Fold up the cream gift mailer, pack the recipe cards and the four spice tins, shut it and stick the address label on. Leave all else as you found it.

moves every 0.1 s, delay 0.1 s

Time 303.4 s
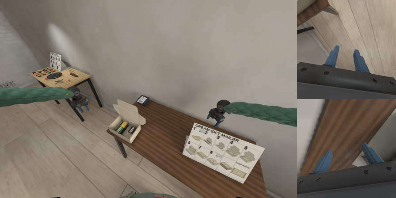C542 R641690384504600501524500403080e686571280 L357672407503600502406504467039e319555299 E500541

R548506473499507500500
R546505473500507500500e506495481
R547505473500508500500
R545507472500507500500
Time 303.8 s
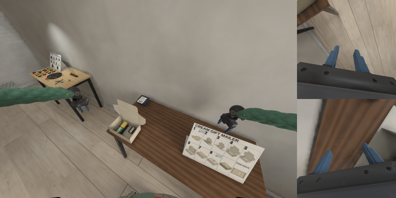C542 R662694373504600500513500401080e690569267 L357673407503600502406504467039e319555300 E500541

R542511471500506500500
R542511472500506500500
R543512472500506500500
R544512472500505499500
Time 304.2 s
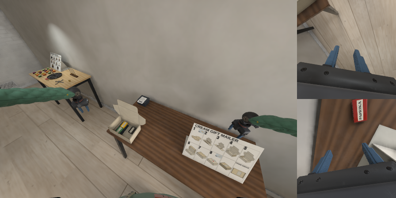C541 R681699362503600500504500400080e692568258 L357674407503600502406504467039e319555300 E500541

R541511474500505499500
R532509478500504500500
R519505485500502500500
R509502492
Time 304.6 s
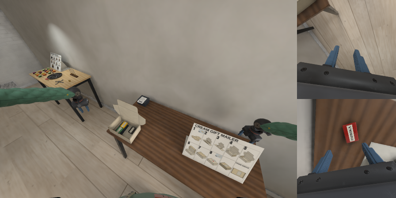C541 R695704353503600500499500400080e692568253 L357673407503600502406504467039e319555301 E500541

hold
hold
hold
hold
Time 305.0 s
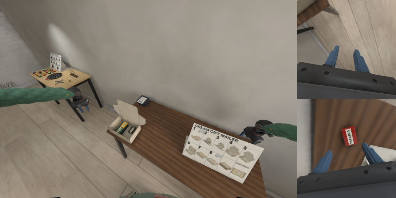C541 R696704352504600500499500400080e693568253 L357674407503600502406504467039e319555300 E500541

hold
R498497498
R497497499
R497497499
hold
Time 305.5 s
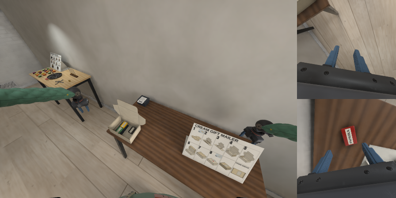C541 R695704352504600500499500400080e693568253 L357673407503600502406504467039e319555300 E500541

hold
hold
R501507497500500500503
R503518495500500500497
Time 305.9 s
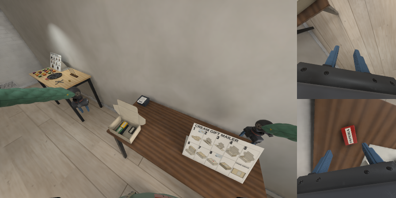C541 R696705352504600500499500400080e693568253 L357674407503600502406504467039e319555300 E500541

R504527493
R505532492501499500500
R503535492e494516525
R500535494
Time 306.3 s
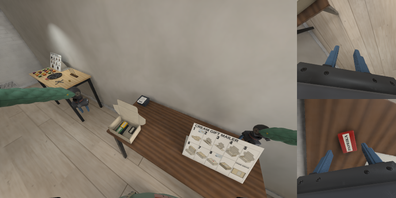C541 R697720349503600500500500400077e691573260 L357673407503600502406504467039e319555300 E500541

R499525498
R500516497
R499507499
hold
